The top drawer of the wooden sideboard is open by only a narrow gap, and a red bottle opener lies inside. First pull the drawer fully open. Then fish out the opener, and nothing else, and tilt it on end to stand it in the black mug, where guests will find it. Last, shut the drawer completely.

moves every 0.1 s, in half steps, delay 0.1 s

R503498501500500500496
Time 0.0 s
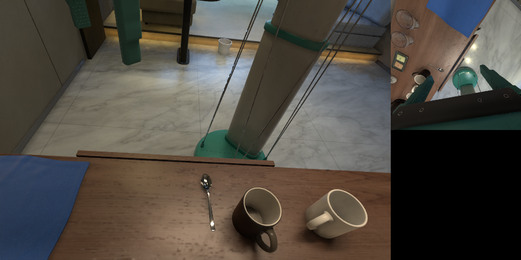C547 R473534315500600500429500570110e492475366

R502514499496502498500e487500510
R499540498490506492490e468516524
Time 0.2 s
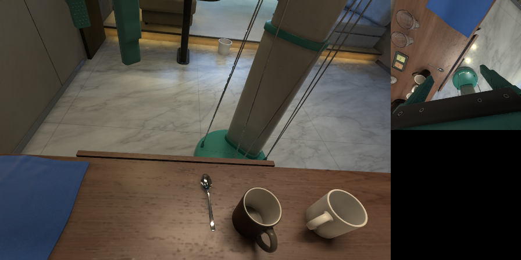C547 R473534315500600500429500570110e492475366

R494570501486508485500e452542536
R492594502480510479492e443570544
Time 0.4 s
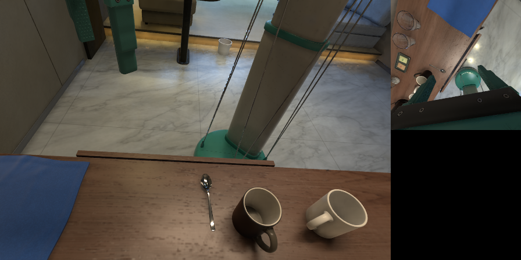C547 R472540315504600496430505572100e490476368

R493606504477512477500
R497608511474510476493
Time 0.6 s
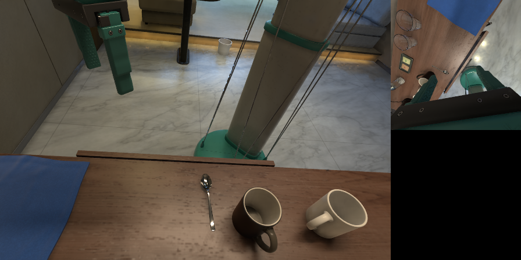C547 R471550315511599489434515573093e484482372

R502604518471510476500e451610581
R507602524469512477493e463606588
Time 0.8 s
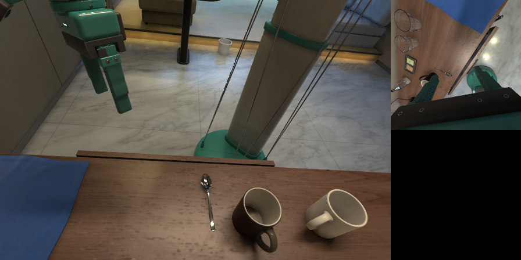C547 R471562316519596480438528574086e479496379

R511592529468514478500e481614596
R516584530466514479500e494614597
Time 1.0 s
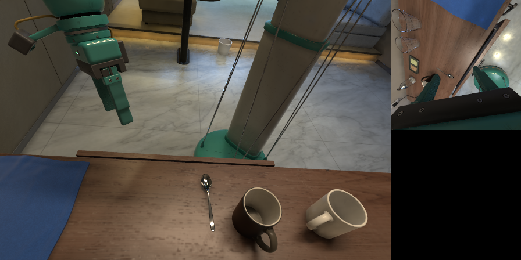C547 R471572318526592469444540573079e475506388

R512566528472512484493e503590582
R509536518483508492500e504550549
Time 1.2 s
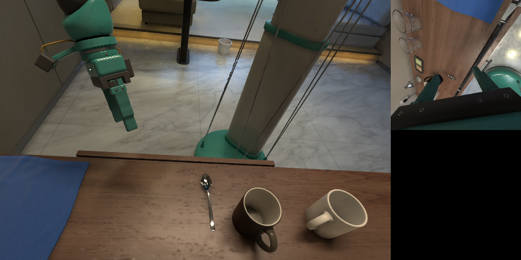C547 R473581322531586458451552570072e474517398

R509520511490506495500e504530530
R511518510492504495500e515540521
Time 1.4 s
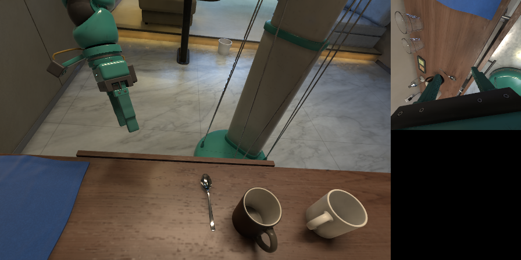C547 R473584323532583453454556569072e475523403

R508516509493504497500e529552513
R506512506493504497500e539558502
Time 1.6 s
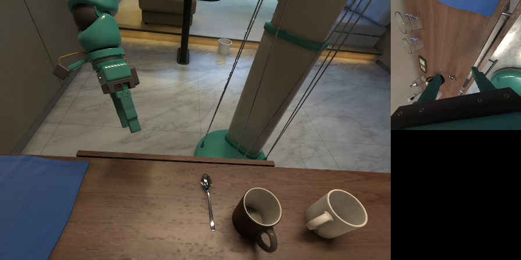C547 R474586324532581451456559568072e476526406

R506512506492504498500e548560494
R507520512493504497500e555560490
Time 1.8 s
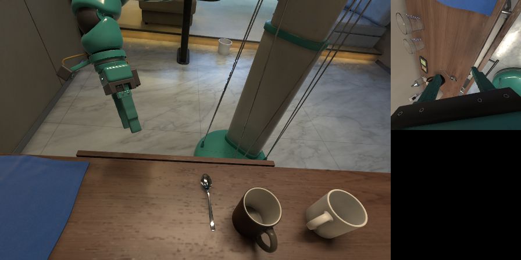C547 R474587325532579448458561567072e480532406

R508522514495506496500e546548491
R510522513496504498494e538536493
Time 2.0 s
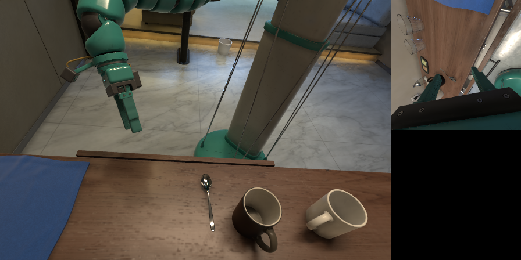C547 R474589326533577446460563566072e486538406

R509524515493506497500e545540493
R517536520491508494500e555552494
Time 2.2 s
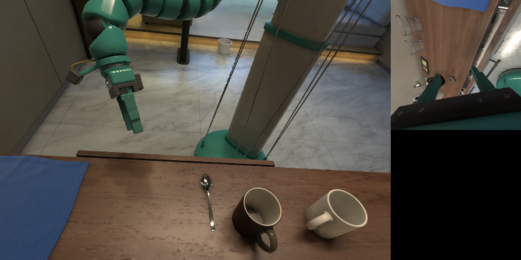C547 R475591328533576443462565566072e490542405

R518542526490510495504
R518544529490510495494
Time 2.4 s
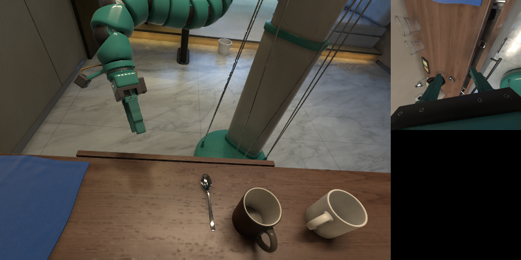C547 R476595330533573440466569564066e496547404

R524552535487512494500
R532566544484514493500e569590528
